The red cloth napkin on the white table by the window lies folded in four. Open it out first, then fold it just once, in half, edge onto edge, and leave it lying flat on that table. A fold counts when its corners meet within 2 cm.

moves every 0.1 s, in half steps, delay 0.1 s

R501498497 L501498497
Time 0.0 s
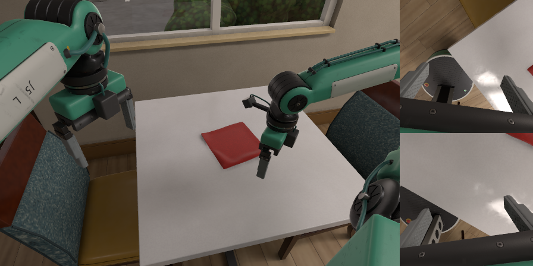C542 R548624358501600500554499584110e638548367 L457582333500600500554500584110e443540241

R500498500
R499496506501498502500
R498494515502496503500e505516504
R496492528500494504500e510528508
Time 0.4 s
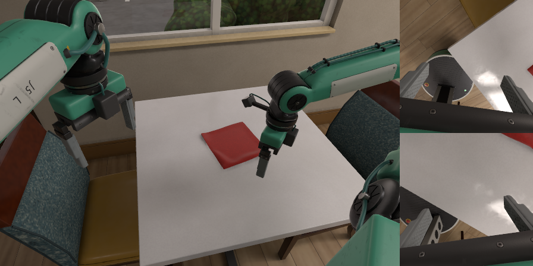C542 R548624360500600501552499585110e638549367 L457582333500600500554500584110e443540241

R495492541501490506500e511536510
R494492551503486508500e511542510
R495492560503484508500e513554513
R496494569503482505500e512560519
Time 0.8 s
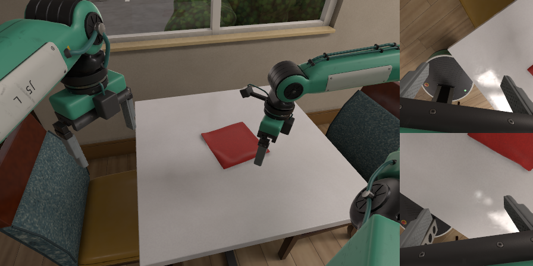C542 R547622371494600501544502590110e642558369 L457582333500600500554500584110e443540241

R494496574503478505500e502562522
R493500575503474505500e499568524
R494504577503472505500e493572526
R492508578504470502500e483572529
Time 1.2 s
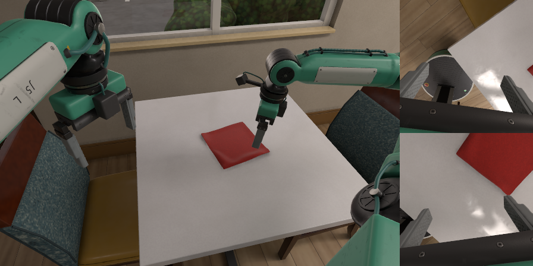C542 R545623388490599501526502597110e642572373 L457581333500600500554500584110e443540241

R490510575504468502500e474568530
R485512571504466500500e466564533
R482512565505464497500e458554535
R480512559504464495500e452546532
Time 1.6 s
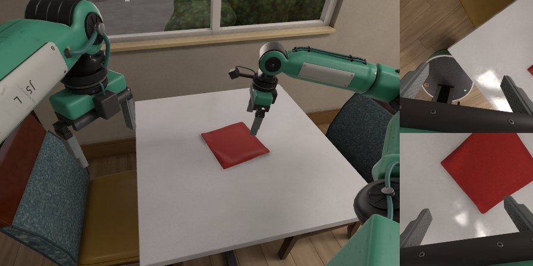C542 R542626405490599500500500600110e635585380 L457581333500600500554500584110e443540241

R479508553504466495500e451540531
R477504547503468493500e448532530 Le503502508
R476502541503468493500e448522530
R477496538505470492500e449514527
